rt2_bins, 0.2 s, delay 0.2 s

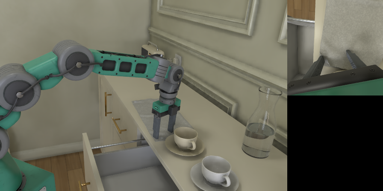R 574 -320 874, 2 4 -100, 90 -43 0, 72. Camera -287 -602 1418, 84 37 -39, 42 -91 4

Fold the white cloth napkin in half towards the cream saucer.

0 127 128 128 128 128 128 88
